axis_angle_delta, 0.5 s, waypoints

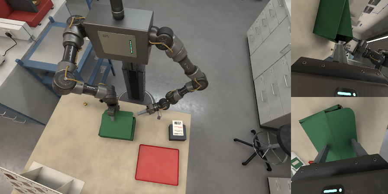R 429 -15 993, 22 0 -98, -98 -3 -22, 72. L 375 158 965, 49 -86 -14, 7 -12 99, 0. Base. Camera 755 279 2036, -44 -8 -89, -19 98 0

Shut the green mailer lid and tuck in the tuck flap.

right position: 0.0 0.0 -0.5; rotation: 0.03 -1.00 0.06 2.6; gripper: 7.2
left position: 0.1 0.0 0.0
